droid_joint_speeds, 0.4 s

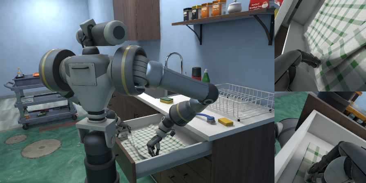R joints 58 55 -110 105 101 -51 -86, 259 -191 803, -14 -10 -98, -57 82 0, 0, tips 12 30 105, 20 39 104, 5 38 105, -8 36 47, -18 35 43. L joints 59 36 -108 90 7 -38 64, 507 112 779, 15 17 -97, -80 60 -2, 81, tips 12 11 103, 20 -89 104, 5 -90 105, -8 -34 56, -18 -33 50. Torso joints 323. Camera -672 -493 1425, 90 37 -25, 36 -93 -6

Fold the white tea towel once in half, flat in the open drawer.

[0.00, 0.00, 0.00, 0.00, 0.00, 0.00, 0.00, 1.00, 0.000, 0.000, 0.000, 0.000, 0.000, 0.000, 0.000, 0.000, 0.000, 0.000, 0.000, 0.000, 0.000, 0.000, 0.000, 0.00, 0.00, 0.00, 0.00, 0.00, 0.00, 0.00, 0.00, 0.003, -0.007, 0.000, 0.000, 0.000, 0.000, 0.000, 0.000, 0.000, 0.000, 0.000, 0.000, 0.000, 0.000, 0.000, 0.000]
